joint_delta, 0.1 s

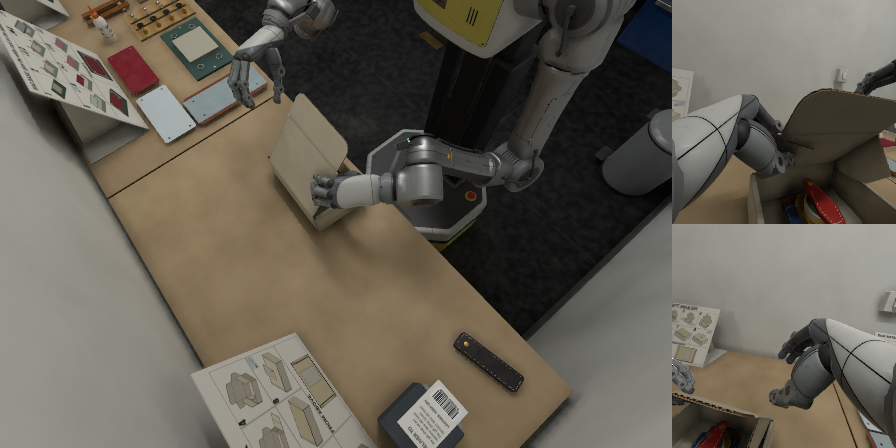R joints 20 30 -28 140 8 -76 67, 570 -119 1052, 39 51 -77, 91 -11 40, 52, tips 13 15 134, 25 83 136, 6 83 136, -11 83 131. L joints 5 12 -13 127 40 -51 27, 577 77 957, 24 -80 -56, -90 4 -44, 2, tips 16 -33 133, 25 -50 134, 7 -52 134, -11 -58 129. Torso joints 739. Base. Camera 774 445 1654, -21 -34 -91, -78 62 -5

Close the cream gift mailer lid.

R599451410487417331522498t500503500i500500500m500500500r500500500 L499500500499501500500498t490472489i497509497m497514491r500499501 B500500500
